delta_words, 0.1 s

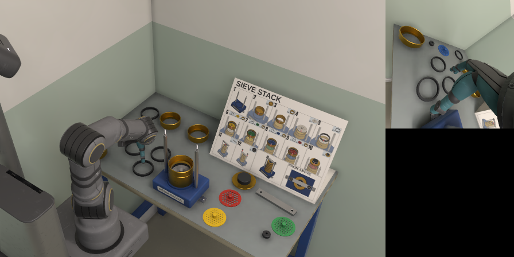R -159 1106 1164, -1 100 0, -11 0 99, 81, tips 13 -14 101, 18 90 104, 3 93 103. Base. Camera 1207, 1 65 76, 100 -1 0

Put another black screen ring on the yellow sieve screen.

R left 7 down 38 away 7 ccw 4t500500500i500503498m500499501 B500500500
